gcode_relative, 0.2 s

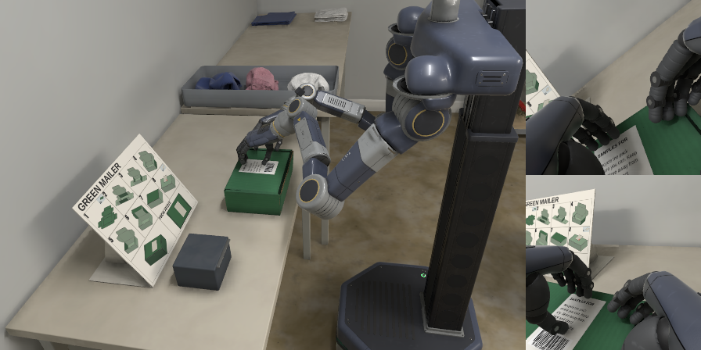R 506 -89 104, 1 76 -65, 98 13 17, 52, tips 15 13 124, 21 80 126, 4 81 125, -14 81 122, -28 83 109. L 528 -12 99, 22 1 -97, -97 -3 -22, 46, tips 14 -17 124, 21 -77 125, 4 -78 125, -13 -78 122, -28 -80 109. Base. Camera 205 1098 812, 22 -80 -56, -97 -21 -8

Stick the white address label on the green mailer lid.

T1 G91 G1 X0.0 Y0.0 Z0.0 A0.0 B0.0 C0.0 S52.0
T2 G91 G1 X-7.6 Y0.2 Z-1.1 A0.0 B0.0 C0.0 S46.8
